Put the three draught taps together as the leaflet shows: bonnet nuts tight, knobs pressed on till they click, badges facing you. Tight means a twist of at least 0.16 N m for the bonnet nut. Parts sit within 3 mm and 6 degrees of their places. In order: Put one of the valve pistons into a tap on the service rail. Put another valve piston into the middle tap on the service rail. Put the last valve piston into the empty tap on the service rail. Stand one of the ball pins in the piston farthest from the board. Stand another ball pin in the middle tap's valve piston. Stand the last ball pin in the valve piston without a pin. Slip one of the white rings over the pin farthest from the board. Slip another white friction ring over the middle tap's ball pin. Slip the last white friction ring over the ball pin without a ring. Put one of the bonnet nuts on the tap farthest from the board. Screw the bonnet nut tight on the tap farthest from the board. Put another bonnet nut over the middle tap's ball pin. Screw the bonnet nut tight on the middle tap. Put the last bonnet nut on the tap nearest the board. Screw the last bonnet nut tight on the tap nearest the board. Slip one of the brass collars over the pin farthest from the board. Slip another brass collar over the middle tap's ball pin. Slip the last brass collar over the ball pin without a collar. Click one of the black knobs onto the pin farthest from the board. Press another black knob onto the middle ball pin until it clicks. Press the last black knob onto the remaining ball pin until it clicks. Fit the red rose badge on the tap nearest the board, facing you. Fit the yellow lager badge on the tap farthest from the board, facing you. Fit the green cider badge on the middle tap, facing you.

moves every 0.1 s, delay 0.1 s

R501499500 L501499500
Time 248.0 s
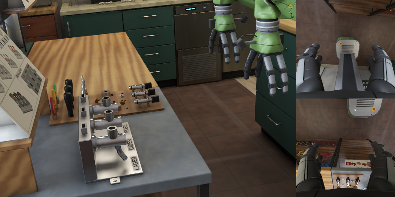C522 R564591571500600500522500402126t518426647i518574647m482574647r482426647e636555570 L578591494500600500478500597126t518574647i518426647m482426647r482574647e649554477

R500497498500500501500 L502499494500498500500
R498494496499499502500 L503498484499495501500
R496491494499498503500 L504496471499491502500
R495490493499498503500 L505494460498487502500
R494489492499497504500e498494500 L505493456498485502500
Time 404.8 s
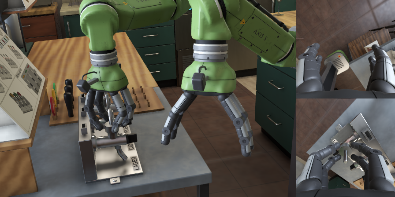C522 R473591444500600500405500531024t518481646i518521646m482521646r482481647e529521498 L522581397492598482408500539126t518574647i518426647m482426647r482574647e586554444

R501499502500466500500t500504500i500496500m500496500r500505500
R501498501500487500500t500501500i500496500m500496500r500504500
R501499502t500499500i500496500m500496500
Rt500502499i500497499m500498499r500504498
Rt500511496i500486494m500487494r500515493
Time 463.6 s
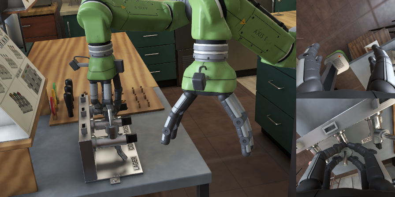C522 R468593469501600500525500597000t521495644i518510645m482507645r482491645e531536513 L522581397492598482408500539126t518574647i518426647m482426647r482574647e586555444

R500499501500517501500t497506498i500484494m500486494r500515494
R500499501500520500500t497505498i500487495m500489495r500512495
R500499501500521500500t497503498i500489496m500492496r500510496
R500499501500521501500t498502499i500492497m500494497r500507497
R501499501500499500500t498502499i500493498m500494498r500505498
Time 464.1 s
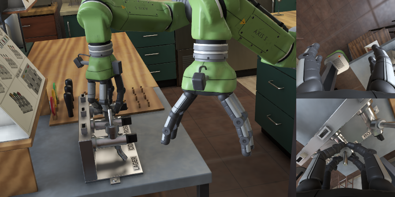C522 R468592468500600500551500586002t520492645i518510646m482509646r482492645e531537513 L522581397492598482408500539126t518574647i518426647m482426647r482574647e586555444

hold
hold
hold
hold
R501500501500507500500i500494498m500495498r500505498
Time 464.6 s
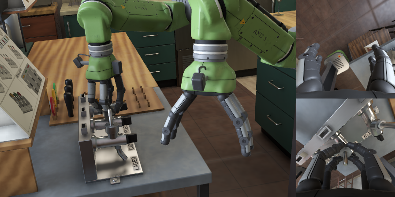C522 R468592468500600500548500587003t520492645i518510646m482509646r482491646e531537513 L522581397492598482408500539126t518574647i518426647m482426647r482574647e586555444

R501500501500511500500t498501500i500496499m500497499r500503499
R501500501500513500500t498500500i500497499m500498499r500502499
R501499501500499500500
Rr500501500
Ri500497499
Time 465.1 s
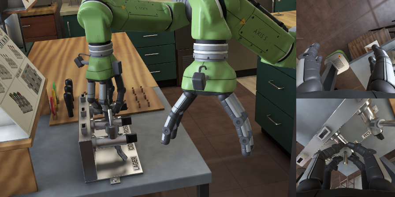C522 R468592468500600501547499588005t520491646i518511646m482509646r482491646e531537513 L522581397492598482408500539126t518574647i518426647m482426647r482574647e586555444

hold
hold
Rt499500500i500498499m500499500r500500499
Rt499495500i500503499m500504500r500495500
Rt499490501i500509500m500510501r500489501
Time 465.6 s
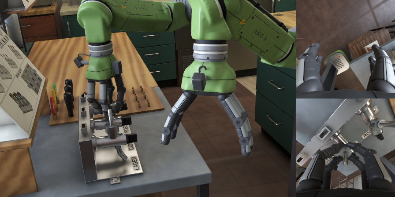C522 R468592468500600500550499587007t520489646i518511646m482510646r482491645e531537513 L522581397492598482408500539126t518574647i518426647m482426647r482574647e586555444

Rt499489501i500511501m500512501r500487501
Rt499491500i500510501m500510500r500487501
Rt499496500i500505500m500505500r500493500
Rt500499500i500502500r500498500
hold
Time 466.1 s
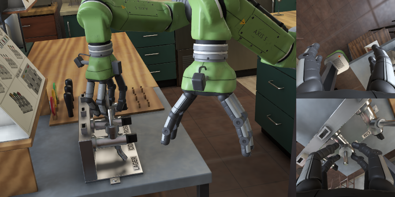C522 R468592468500600500551499586030t519477647i518523647m482522647r482477646e531537513 L522581397492598482408500539126t518574647i518426647m482426647r482574647e586555444

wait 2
R501490501
R501478501
R501464501
R501456504
R500455512500502500500
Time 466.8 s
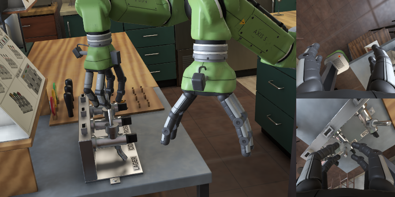C522 R468581468500600500551500586030t519477647i518523647m482523647r482477646e530531512 L522581397492598482408500539126t518574647i518426647m482426647r482574647e586555444

R499462522500505499500
R496480535500510499500
R494499546501514499500
R494510550501516499500
R494515551500516500500
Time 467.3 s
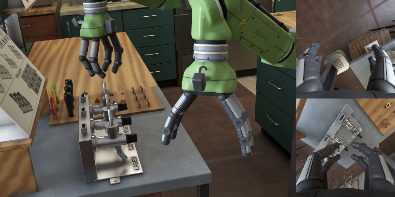C522 R465570485500600500565500576030t519477647i518523647m482523647r482477646e531530522 L522581397492598482408500539126t518574647i518426647m482426647r482574647e586555444

R494517551500516500500
R495517551501516500500
R495516551501515500500
R494516550500515500500
R494517550500515499500
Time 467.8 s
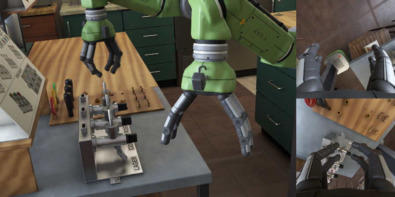C522 R461579513500600500585500553030t519477647i518523647m482523647r482477646e532538536 L522581397492598482408500539126t518574647i518426647m482426647r482574647e586555444

R494517551501515500500
R494516550501515500500
R495516550501516500500
R495516550500516501500
R495517550500515501500
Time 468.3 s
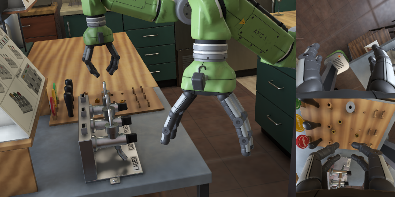C522 R457589540501600500597499526030t519477647i518523647m482523647r482477646e532544547 L522581397492598482408500539126t518574647i518426647m482426647r482574647e586555444

R494519548501515500500
R495522545501515500500
R497528534500511501500
R498532522500506501500
R500526510
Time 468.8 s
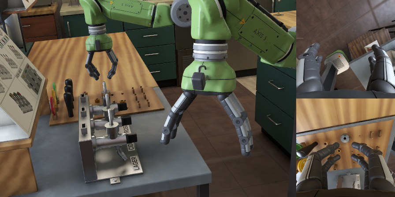C522 R453602563501600499600499501030t519477647i518523647m482523647r482477646e529547556 L522581397492598482408500539126t518574647i518426647m482426647r482574647e586555444

R501517502
R501509499501500501500
R501502499
hold
hold
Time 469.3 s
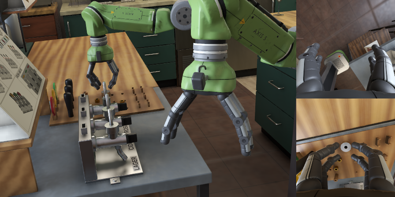C522 R453609565500600500600500500030t519477647i518523647m482523647r482477646e530549556 L522581397492598482408500539126t518574647i518426647m482426647r482574647e586555444

hold
hold
R501499499
hold
R501499499
hold
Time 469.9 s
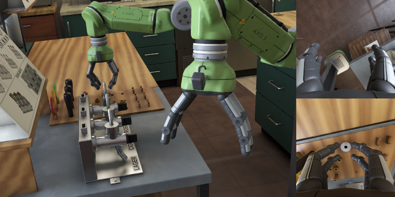C522 R453609565500600500600500500030t519477647i518523647m482523647r482477646e530549556 L522581397492598482408500539126t518574647i518426647m482426647r482574647e586555444

hold
R502508500
R502516501
R502517501
R501514500
R501508500
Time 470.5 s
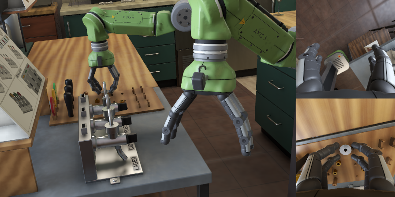C522 R453615565500600500600500500030t519477647i518523647m482523647r482477646e530550556 L522581397492598482408500539126t518574647i518426647m482426647r482574647e586555444

hold
hold
Rt500503500i500497500m500497500r500502500
Rt500505500i500492500m500495500r500508500
Rt500505500i500495500m500495500r500510500
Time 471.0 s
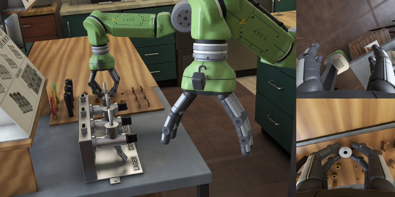C522 R453617565500600500600500500024t519480647i518520647m482520647r482480647e530551556 L522581397492598482408500539126t518574647i518426647m482426647r482574647e586555444

Rt500505500i500495500m500495500r500505500
Rt500505500i500495500m500495500r500504500
Rt500501499i500498499m500498499
Rt500508497i500487495m500487495r500514495
Rt500517493i500477489m500476489r500525488
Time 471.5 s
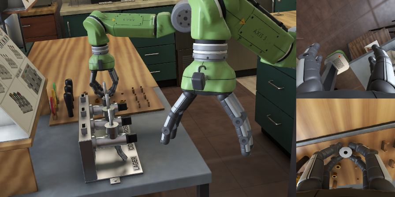C522 R453617565500600500600500500011t519486646i518513646m482513646r482488646e530551556 L522581397492598482408500539126t518574647i518426647m482426647r482574647e586555444

Rt500524488i500467481m500468482r500533480
Ri500468481m500469482r500532480
Rt499519490i500472484m500474485r500528484
Rt498515492i500476487m500477488r500524487
Rt498513494i500478489m500480490r500522489
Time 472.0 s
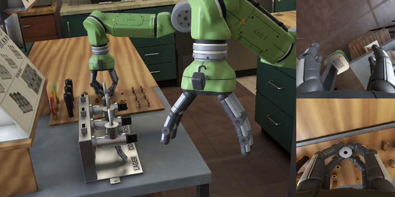C522 R453617565500600500600500500005t520490645i518511645m482510645r482490645e530551556 L522581397492598482408500539126t518574647i518426647m482426647r482574647e586555444

Rt498512494i500480490m500482491r500520490
Rt498511495i500482491m500483492r500519491
R501497500t498510495i500483492m500484493r500517492
R501489499m500485493
R501479497i500484493r500516492
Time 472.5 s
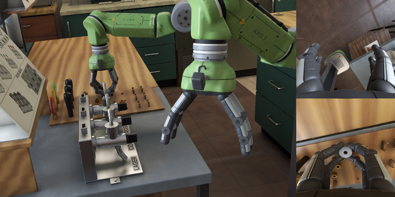C522 R453615565500600500600500500007t519489645i518511645m482511645r482490646e530550556 L522581397492598482408500539126t518574647i518426647m482426647r482574647e586555444

R503469487500501500500
R504464476500502500500
R506467466500503499500
R506471458500503499500
R506473455500503499500
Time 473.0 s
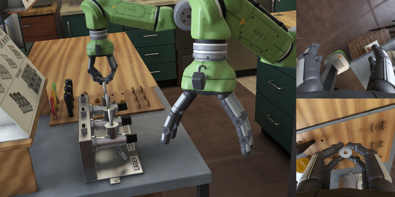C522 R455600553500600500600500497007t519489645i518511645m482511645r482490646e532549552 L522581397492598482408500539126t518574647i518426647m482426647r482574647e586555444

R506473455500503499500i501483492m501484493r501517492
R507474455499504499500
R507474456499504500500
R507474456500503500500
R507473456500503499500
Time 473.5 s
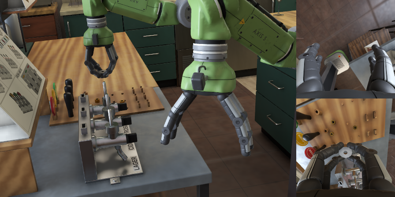C522 R458585529499600500600501490007t519489645i518511645m482511645r482490646e532545542 L522581397492598482408500539126t518574647i518426647m482426647r482574647e586555444

R506473456499504499500
R506474456499504499500
R507473456500503500500
R507475458500503500500
R506485463499503500500
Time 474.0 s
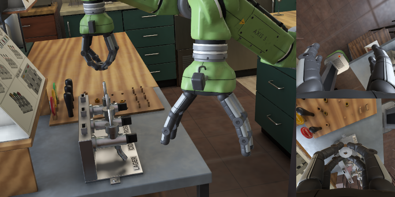C522 R462570502500600500599500483007t519489645i518511645m482511645r482490646e530534528 L522581397492598482408500539126t518574647i518426647m482426647r482574647e586555444

R505497470499503500500
R503507483
R502512495i501483492m501485493r501517492
R501508500i501483492m501485493r501517492
Ri501483492m501485493r501517492
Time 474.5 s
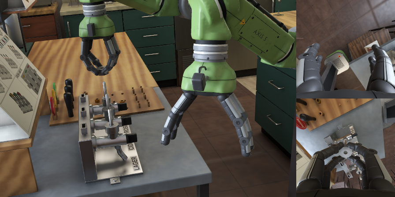C522 R463573493500600500598500480007t519489645i518511645m482511645r482490646e529536524 L522581397492598482408500539126t518574647i518426647m482426647r482574647e586555444

Ri501483492m501484493r501517492
Ri501483492m501484493r501517492
R502499501i501483492m501484493r501517492
Ri501483492m501485493r501517492
R501503501i501483492m501485493r501517492
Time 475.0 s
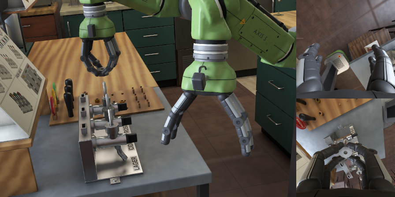C522 R464573493500600500598500480007t519489645i518511645m482511645r482490646e530536524 L522581397492598482408500539126t518574647i518426647m482426647r482574647e586555444

R501510502i501483492m502485493r502516492
R502515502i502483492m502484493r502517492e501506501
R502517502i502483492m502484493r502517492
R501515501500500500500i502483492m502484493r502517492
R501511501i502483492m502484493r502517492
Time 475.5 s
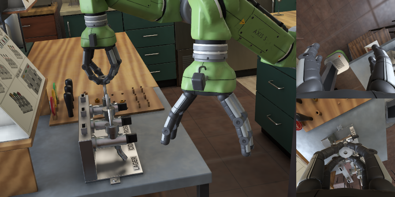C522 R464581493500600500598500480007t519489645i518511645m482511645r482490646e531540525 L522581397492598482408500539126t518574647i518426647m482426647r482574647e586555444

R501506501i502483492m502485493r502517492
Ri502484492m502485493r502516492
Ri502484492m502485493r502516492
R501499501i502483492m502484493r502517492
Rt498511495i502483492m502484493r502517492
R501502501i502483492m502484493r502517492
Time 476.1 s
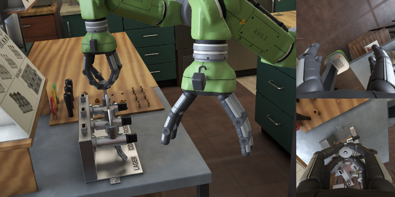C522 R464583493500600500598500480007t519489645i518511645m482511645r482490646e531541525 L522581397492598482408500539126t518574647i518426647m482426647r482574647e586555444

R501508501i502483492m502484492r502517492
R501513501i502484493m502484493r502517493e499511500
R501515500i502484493m502484493r502516493
R501514501i502484493m502484493r502517492
R501510501i502484493m502485493r502516492
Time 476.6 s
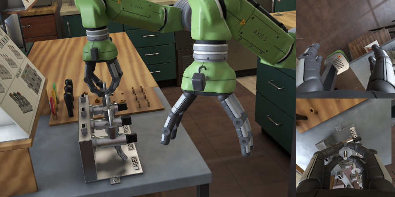C522 R464589493500600500598500480007t519489645i518511645m482511645r482490646e531545525 L522581397492598482408500539126t518574647i518426647m482426647r482574647e586555444

R502506501500511500500t498509496i502487494m502487494r502514494
R502502501500531500500t498508496i502488495m502489495r502512495
R502500501500545500500t498507497i502490496m502490496r502510496
R502500501500550500500i502490496m502490496r502509496
R502500501500550500500i502489496m502489496r502511496
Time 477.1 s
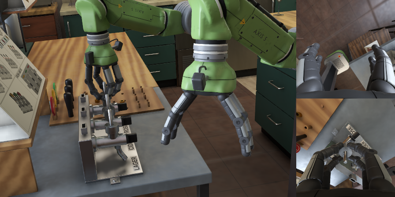C522 R464591493500600500570500429008t518488646i518511645m482512645r482490646e531548525 L522581397492598482408500539126t518574647i518426647m482426647r482574647e586555444

R502500501500550500500t499508496i502489495m502489495r502511495
R502500501500549500500i502489495m502489495r502511495
R502500501500549500500i502489496m502489496r502511496
R502500501500550499500t499510496i502487494m502487494r502513494
R502500501500550499500t499512495i502484493m502484493r502516493
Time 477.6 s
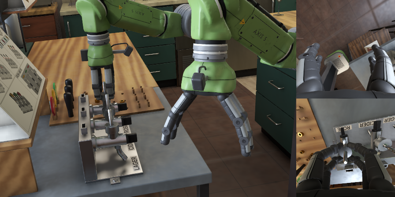C522 R464591493500600500483500402008t518488645i518511645m482512645r482490646e531549525 L522581397492598482408500539126t518574647i518426647m482426647r482574647e586555444

R502500501500550500500i502483492m502483492r502516492
R502500501500550500500i502484493m502484493r502516493
R502500501500549500500i502484493m502484493r502515493
R502499501500549500500t499511495i502485493m502485493r502514493
R502499501500550500500t499510496i502485494m502485494r502514494
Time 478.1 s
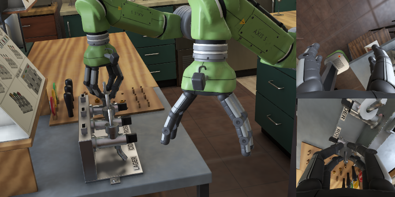C522 R464591493500600501410501457007t519488645i518511645m482512645r482491645e530551525 L522581397492598482408500539126t518574647i518426647m482426647r482574647e586555444

R501500500500550500500i502485494m502486494r502513495
R501500501500550500500t499505498i501492497m501493497r501507497
R502500501500549501500t500501500i500501500m500500501r500501500
R501500501500538501500t500499500i500501500m500501500r500499500
R501500501500518500500t500498500i500501500m500501500r500499500
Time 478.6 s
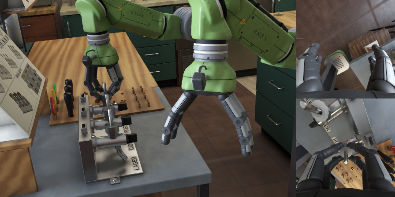C522 R464591493500600500409500542010t519487646i518513646m482514646r482489646e530551525 L522581397492598482408500539126t518574647i518426647m482426647r482574647e586555444

Rt500498499i500501499m500501499r500498499
Rt500498499i500502499m500502499r500498499
Rt500494500i500507500m500506500r500491500
Rt500493501i500508501m500507501r500490501
Rt500496501m500504501
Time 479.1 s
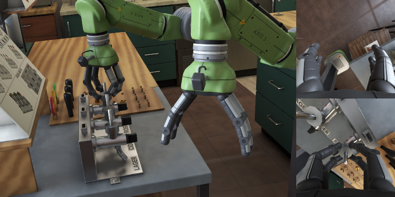C522 R464591493500600500411500545023t519480646i518519646m482519646r482481646e530552525 L522581397492598482408500539126t518574647i518426647m482426647r482574647e586555444

R501498501i500502501r500497501
R501498502
Rr500501500
hold
hold
R501499501500478500500
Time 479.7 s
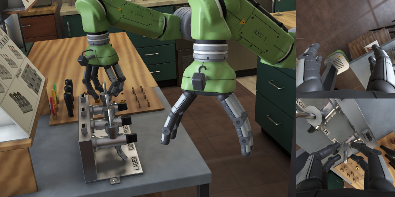C522 R464591493500600500411500545026t519479646i518521647m482521646r482479647e530551525 L522581397492598482408500539126t518574647i518426647m482426647r482574647e586555444

R501499501500456500500
R502499500500448500500
R502499501499448500500
R501499501499448500500
R500499501500447500500
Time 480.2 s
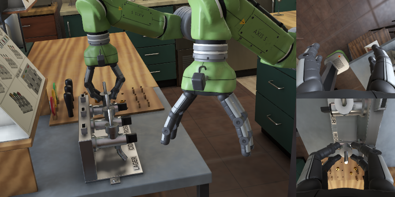C522 R464591493500600500406500465026t519479646i518521647m482521646r482479646e531551525 L522581397492598482408500539126t518574647i518426647m482426647r482574647e586555444

R501499501500447500500
R502499501500447500500
R501499501500448500500
R501500501500448500500
R501499501500447500500
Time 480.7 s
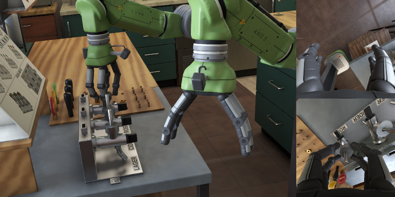C522 R464591493500600500480500402026t519479646i518521647m482521646r482479646e531549525 L522581397492598482408500539126t518574647i518426647m482426647r482574647e586555444

R501499501500447500500
R501499501500448500500
R501499501500448500500
R501499501500448500500
R501498501499448500500
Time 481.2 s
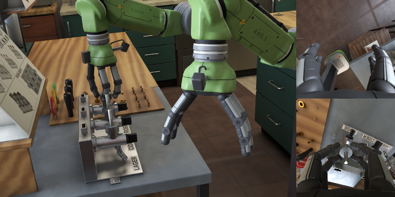C522 R464591493500600500572500430026t519479646i518521647m482521646r482479646e531547525 L522581397492598482408500539126t518574647i518426647m482426647r482574647e586555444

R502499501499447500500
R501499501500447500500
R501499500500447500500
R501499500500448500500
R501499501500448501500
